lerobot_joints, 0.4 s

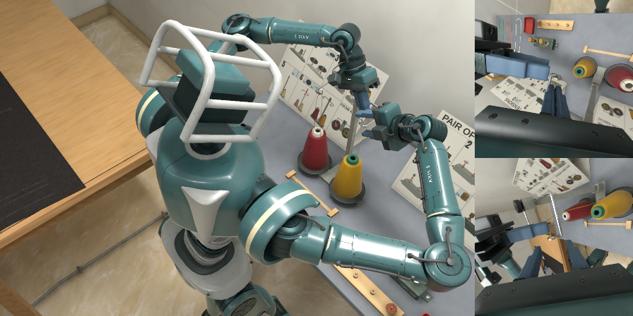R joints 84 58 -72 108 -54 60 -133, 441 -99 371, 4 82 -57, -2 -57 -82, 47. L joints 101 17 -85 81 -66 73 -118, 480 -69 366, -3 -51 -86, 4 86 -51, 2. Torso joints 476. Base. Camera -283 -577 1271, 35 52 -78, 79 -61 -6
{"right_j1.pos": 84.2, "right_j2.pos": 57.7, "right_j3.pos": -71.6, "right_j4.pos": 108.2, "right_j5.pos": -53.9, "right_j6.pos": 60.1, "right_j7.pos": -132.9, "right_grip.pos": 43, "left_j1.pos": 101.0, "left_j2.pos": 16.5, "left_j3.pos": -84.7, "left_j4.pos": 81.0, "left_j5.pos": -66.4, "left_j6.pos": 72.5, "left_j7.pos": -118.0, "left_grip.pos": 2, "t1.pos": 475.9, "forward.pos": 0.0, "left.pos": 0.0, "turn_left.pos": 0.0}

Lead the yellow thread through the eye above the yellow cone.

{"right_j1.pos": 84.1, "right_j2.pos": 57.7, "right_j3.pos": -71.6, "right_j4.pos": 108.3, "right_j5.pos": -53.9, "right_j6.pos": 60.0, "right_j7.pos": -132.8, "right_grip.pos": 35, "left_j1.pos": 100.9, "left_j2.pos": 17.5, "left_j3.pos": -84.8, "left_j4.pos": 83.8, "left_j5.pos": -66.8, "left_j6.pos": 71.7, "left_j7.pos": -116.3, "left_grip.pos": 5, "t1.pos": 475.9, "forward.pos": 0.0, "left.pos": -0.1, "turn_left.pos": 0.0}
